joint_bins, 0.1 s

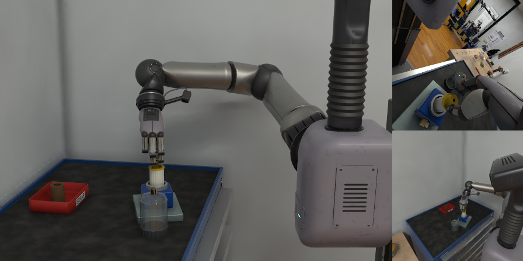R joints 150 72 40 102 -40 -82 -70, 401 -239 121, 0 -2 -100, -4 100 -2, 16, tips 11 25 104, 20 53 105, 5 55 105, -8 34 50. Torso joints 773. Base. Camera 331 1065 532, -1 -97 -25, -100 1 0

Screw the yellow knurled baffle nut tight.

131 143 136 146 95 133 183 4 128 127 129 128 128 128 128 128 128 128 128 128 128 128 128 128
